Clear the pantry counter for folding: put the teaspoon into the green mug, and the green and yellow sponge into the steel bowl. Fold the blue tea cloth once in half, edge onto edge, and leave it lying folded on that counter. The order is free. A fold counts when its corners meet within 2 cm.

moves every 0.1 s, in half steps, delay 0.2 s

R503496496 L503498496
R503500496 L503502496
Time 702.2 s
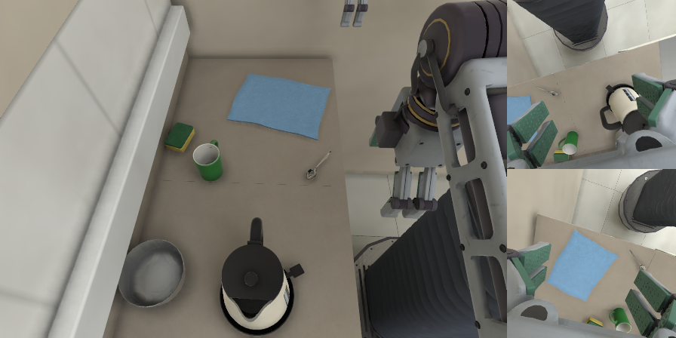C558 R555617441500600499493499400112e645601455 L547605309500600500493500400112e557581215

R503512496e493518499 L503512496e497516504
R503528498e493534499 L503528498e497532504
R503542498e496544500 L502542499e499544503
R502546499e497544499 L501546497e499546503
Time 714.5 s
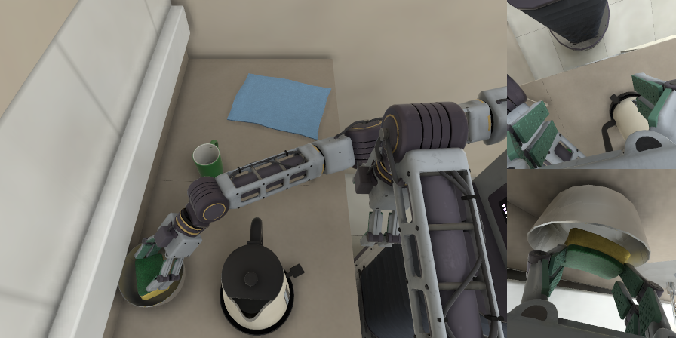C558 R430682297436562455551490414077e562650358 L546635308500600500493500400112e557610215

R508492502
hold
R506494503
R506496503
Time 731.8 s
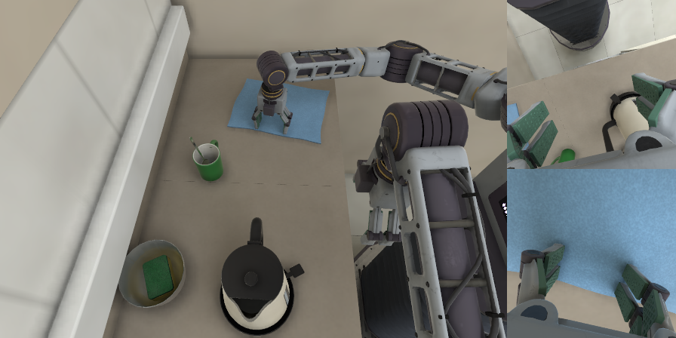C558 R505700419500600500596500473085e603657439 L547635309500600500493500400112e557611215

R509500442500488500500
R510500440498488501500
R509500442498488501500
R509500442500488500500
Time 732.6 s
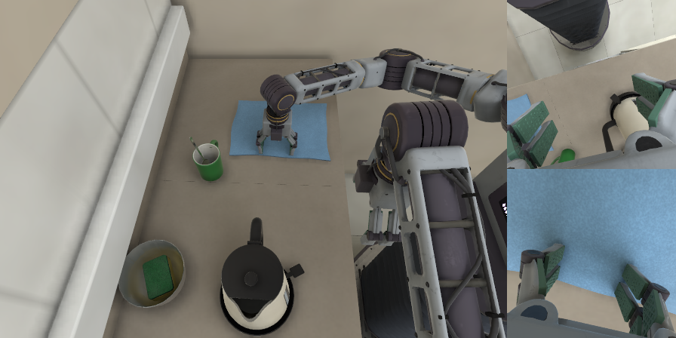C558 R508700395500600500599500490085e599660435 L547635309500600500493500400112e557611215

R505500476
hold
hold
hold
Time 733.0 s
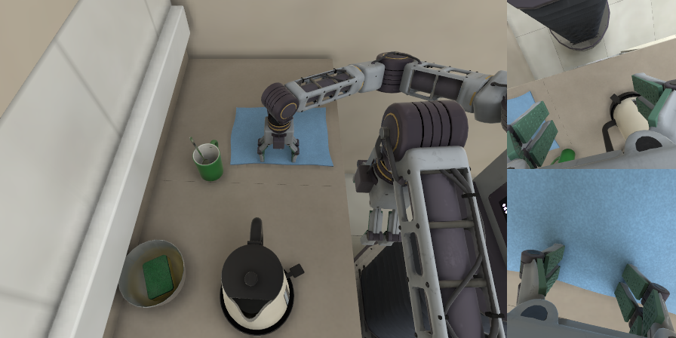C558 R508700389500600500600500494085e597661433 L547635309500600500493500400112e557611215

R503472498 L504510519501512502500e501484511
R508448502 L504524544501528502495e501472527
R527442524 L507536565501540502500e493488548
R553452548499500503490 L507546578501548502483e484512564
R570464564499498503500 L509550585502550503500e481522573
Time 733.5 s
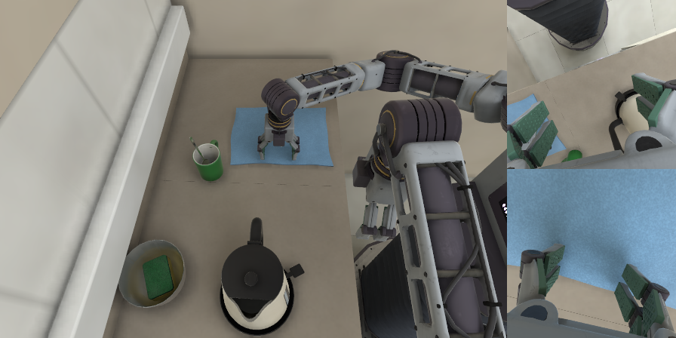C558 R509695389500600500600500494085e597660433 L546638313500600500484500401110e558607218

R577474571499498503480 L508550587503550505475
R580478572499498503500 L507550586503552505500
R579480570 L508550583502552503480
R574480566500498500500 L507546578502550503500
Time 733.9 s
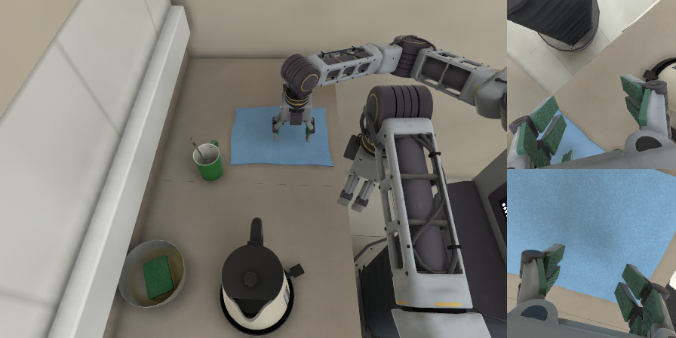C558 R522687402497600500600503495085e611655444 L547648331498600500450499414085e554610233

R573480564501498502500 L507546577502548503500
R571480565499500503500 L505546578503548505500e505520573
R569482562 L507546578503548505500e508520571
R560484553498498501500 L507546578503548505500e512520574
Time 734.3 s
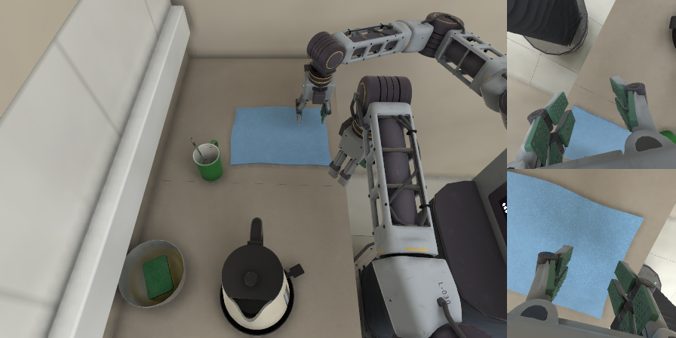C558 R538684417495600500600505496065e633644453 L548659349497600501421498438065e553616249

R546486541 L507548581502550503500
R529490523500500500500 L505548582500550504500
R511494508 L506548579501548506500
L506540568503542505500
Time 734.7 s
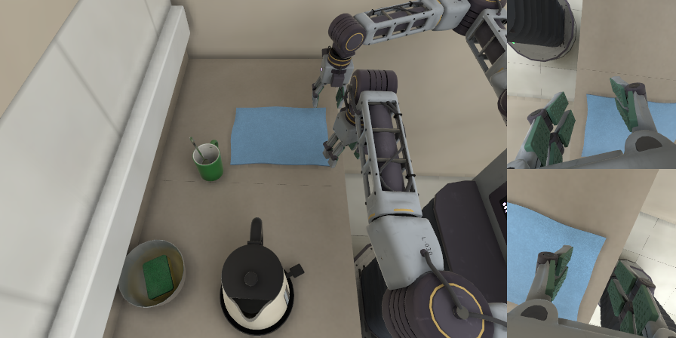C558 R550681429493600499600507497065e651629455 L549670367495600503405496470065e556620264

L507530549502532503500
R503496496 L504514528502518503500
hold
hold
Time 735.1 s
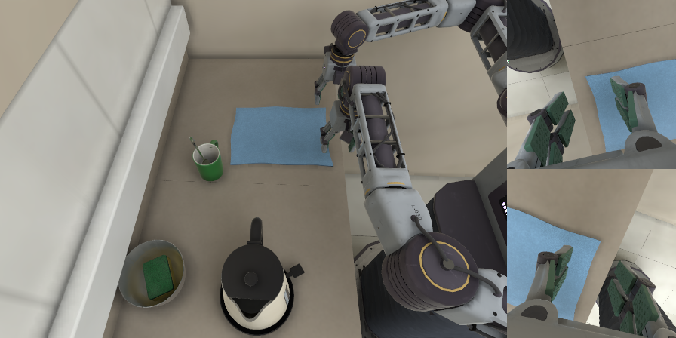C558 R551680430493600499600507497065e653628455 L550679381494600504400494500065e561625278

L503498498
R502498499500500500490 L503498498500500500490
R503510501 L500510500500502500500
R501530502500502500480 L497530499500502500478
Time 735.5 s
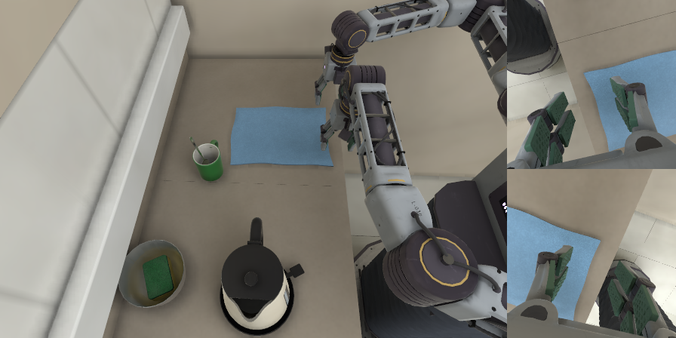C558 R551680430493600500600507497065e653628455 L550680383493600505400493503065e561625279

R499552503 L496552500500502500500e502526508
R499564503500502500500 L494564501e503528510
R501560502501502502500 L496560500e503530510
R503548498 L499548498e503526505
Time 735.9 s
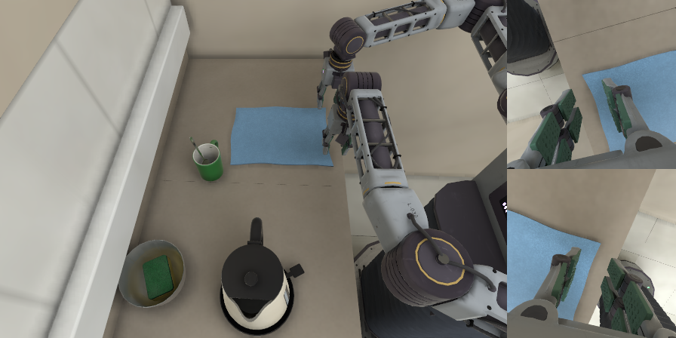C558 R551687431494600499600506496044e653628455 L549686383493600505400493504043e561629280

R503522498 L501524497503502501500
R505508497
L503496496500500500500
hold
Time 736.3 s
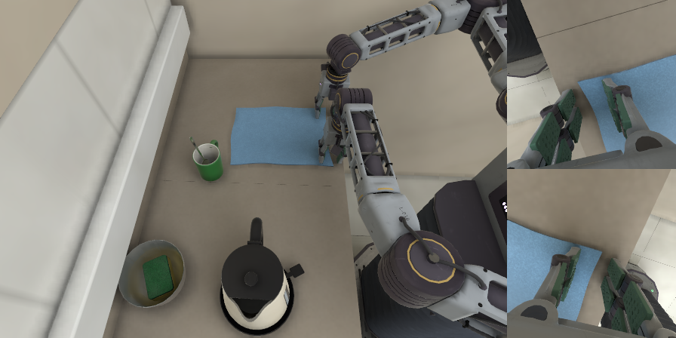C558 R551698432493600500600506495044e652628455 L548698384493600505400493505043e561633280

L502498499
hold
R501498497
L503500496
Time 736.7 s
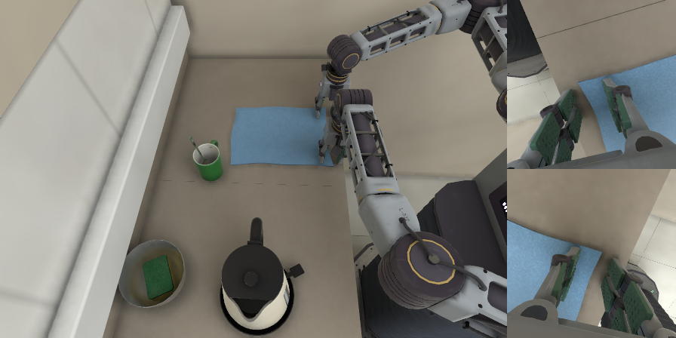C558 R551698432493600500600507495044e652628455 L548698384494600505400493505043e561633280

R501500497
R501502497 L501502497
R502502499 L502502499
L502504499
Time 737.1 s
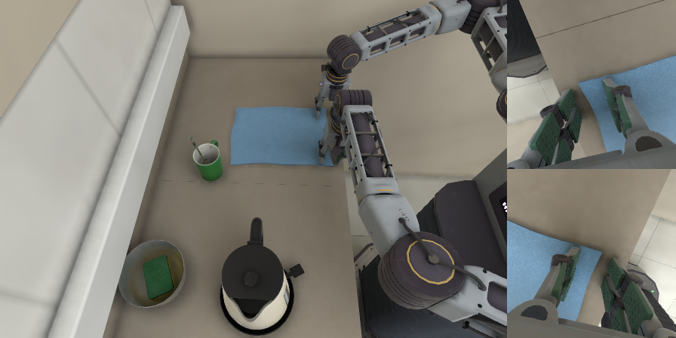C558 R551698432493600500600507495043e652628455 L548698384494600505400493505043e561634280

hold
L501500497
hold
hold
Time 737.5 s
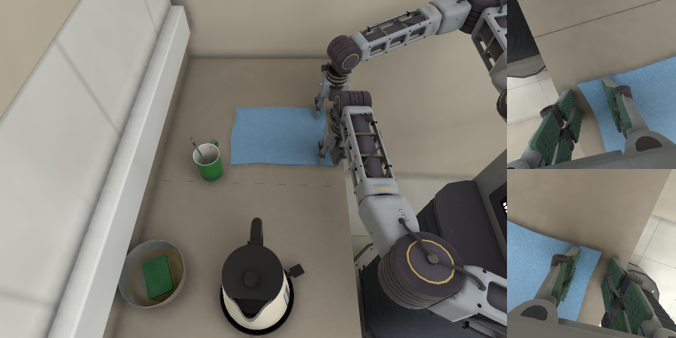C558 R551698432493600500600507495043e652628455 L548699384493600505400493505043e561634280

R501502497500500500491 L501498497500500500491
L499498498
R499502498500500500485 L499500498500500500484
L499500498
R502502499499500498490 L501500497502500499490
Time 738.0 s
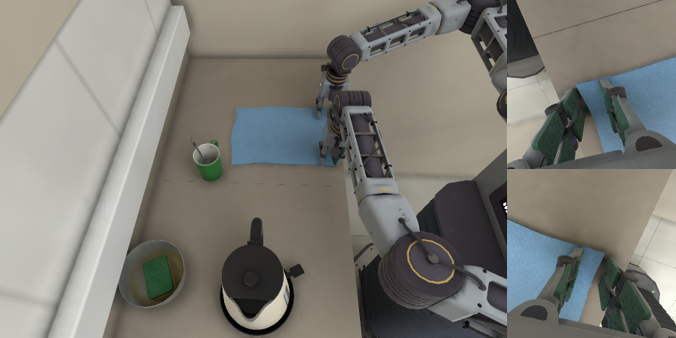C558 R551698432493600500600507495033e652629455 L548699384493600505400493505032e561634281

R502502499 L499500498
R499502498501500497490 L499502498500500500490
L497502499
R499502498500500500494 L496502497500500500495
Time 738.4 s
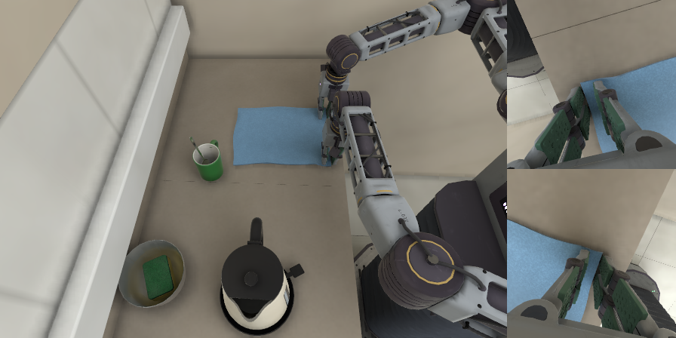C558 R551698432493600500600507494016e652629455 L547699384494600506400493505016e561634280

R499502498500500500495 L496502497500500500495
R499504498 L496502497
R497504499 L496502497
L496502497
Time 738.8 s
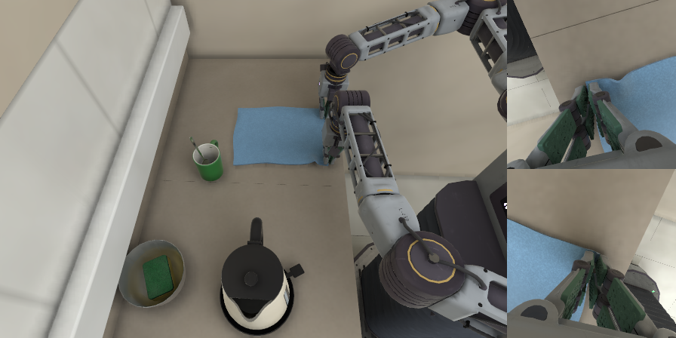C558 R550698432493600500600507495006e651630455 L547699384493600505400493505006e561634281

R499504498 L496502497500500500490
hold
hold
hold
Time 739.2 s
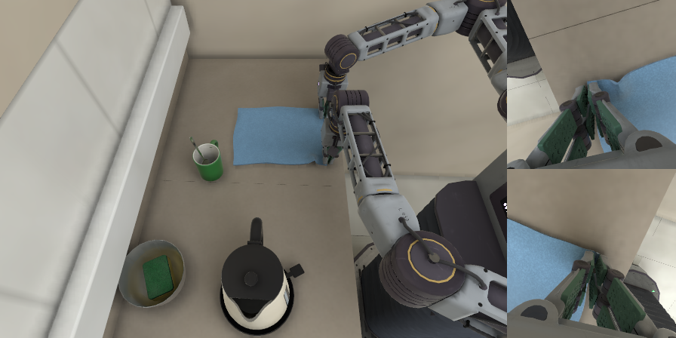C558 R550698432493600500600507495006e651630455 L546698384493600505400493505004e562634281

hold
R506494499 L505490497
R511486499 L510482497502500499500
R515482498502500499490 L516476496
